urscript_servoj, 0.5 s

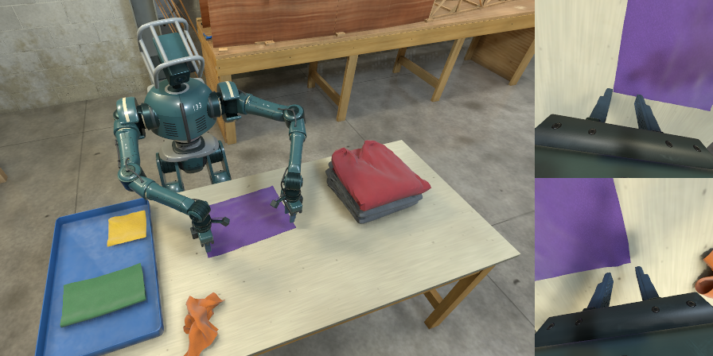R joints 80 5 -85 51 -99 88 -46, 569 -31 877, -3 0 -100, 100 5 -3, 40. L joints 96 45 -116 74 -78 72 -61, 539 327 876, -3 0 -100, -100 -5 3, 40. Torso joints 387. Base. Camera 1320 -39 1938, -68 23 -70, 32 95 0
servoj([1.3898, 0.0806, -1.4918, 0.8961, -1.7309, 1.5334, -0.8041]) # right
rq_move(162) # right
servoj([1.6791, 0.7876, -2.0184, 1.2920, -1.3694, 1.2643, -1.0727]) # left
rq_move(162) # left
set_torso([0.387])
set_base([0.000, 0.000, 0.0000])

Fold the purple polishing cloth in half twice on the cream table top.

servoj([1.3311, -0.0312, -1.5130, 0.6656, -1.7451, 1.4551, -0.9159]) # right
servoj([1.5707, 0.7153, -2.0080, 1.1270, -1.3567, 1.2144, -1.1569]) # left
set_base([0.000, 0.000, 0.0002])
